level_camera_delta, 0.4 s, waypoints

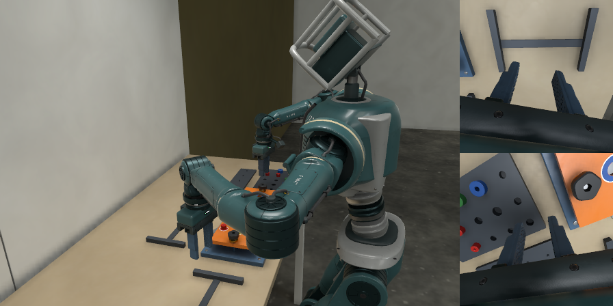R 118 593 1429, -1 100 -1, -52 -1 -85, 33. L -89 533 804, 0 100 1, -54 1 -84, 47. Base. Camera 699, -1 34 94, 100 4 0

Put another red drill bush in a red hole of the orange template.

R567511629500514500500 L500500500 B500500500
